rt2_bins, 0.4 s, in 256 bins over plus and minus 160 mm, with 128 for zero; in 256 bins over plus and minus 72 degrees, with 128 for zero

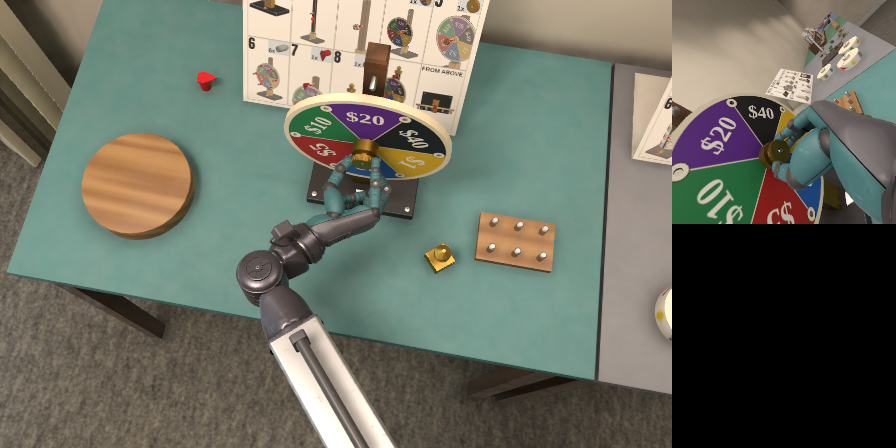R 814 113 229, 96 -29 1, -29 -95 -10, 24, tips 10 25 121, 24 65 123, 6 65 123, -8 29 64, -17 31 56. Base. Camera 422 194 1131, 32 -3 -95, -11 -99 0

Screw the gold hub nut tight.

0 128 128 127 133 127 128 230 130 128 128 128 128 128 128 128 128 128 128 128 128 128 128 128 128 128
